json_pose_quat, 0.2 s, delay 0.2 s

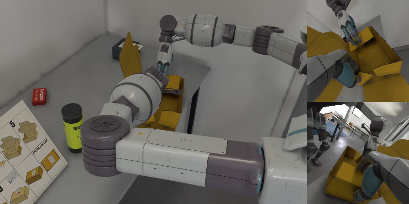R 709 -375 901, -5 21 -98, -22 95 22, 75, tips 12 7 152, 31 99 155, 7 106 155. L 682 -167 886, 10 13 -99, -55 83 5, 0, tips 22 -49 152, 29 -65 154, 7 -66 154. Base. Camera 204 752 1810, 33 -69 -65, -88 -47 4
{"right": {"position": [0.709, -0.375, 0.901], "rotation": [0.013, 0.114, -0.987, -0.110], "gripper": 0.075, "thumb": [0.012, 0.007, 0.152], "index": [0.031, 0.099, 0.155], "middle": [0.007, 0.106, 0.155]}, "left": {"position": [0.682, -0.167, 0.886], "rotation": [0.067, -0.284, 0.955, 0.047], "gripper": 0.000, "thumb": [0.022, -0.049, 0.152], "index": [0.029, -0.065, 0.154], "middle": [0.007, -0.066, 0.154]}, "base": [0.000, 0.000, 0.000]}

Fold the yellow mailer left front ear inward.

{"right": {"position": [0.709, -0.376, 0.901], "gripper": 0.074, "index": [0.030, 0.099, 0.155]}, "left": {"position": [0.676, -0.167, 0.885], "rotation": [0.104, -0.270, 0.956, 0.046], "thumb": [0.027, -0.083, 0.135], "index": [0.029, -0.042, 0.142], "middle": [0.007, -0.053, 0.147]}}
